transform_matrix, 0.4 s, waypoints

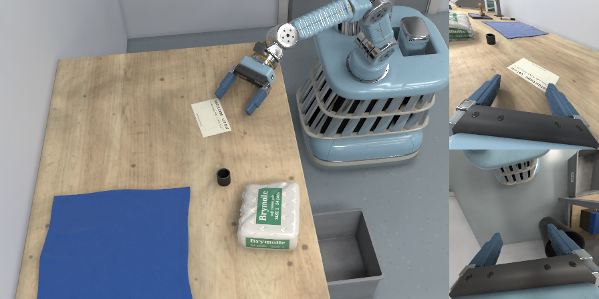R 451 19 899, 0 0 -100, 0 100 0, 94. L 592 665 919, 65 67 -36, 70 -71 -3, 94. Camera 648 1740 1971, -1 -65 -76, -100 8 -5
right matrix: -1.000 0.000 -0.002 0.451 0.000 1.000 -0.002 0.019 0.002 -0.002 -1.000 0.899; gripper: 0.094
left matrix: 0.277 0.705 0.653 0.592 0.234 -0.709 0.665 0.665 0.932 -0.031 -0.361 0.919; gripper: 0.094

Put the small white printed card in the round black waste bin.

right matrix: -1.000 0.000 -0.001 0.451 0.000 1.000 -0.001 0.019 0.001 -0.001 -1.000 0.899
left matrix: 0.303 0.690 0.657 0.578 0.226 -0.722 0.654 0.663 0.926 -0.049 -0.374 0.916
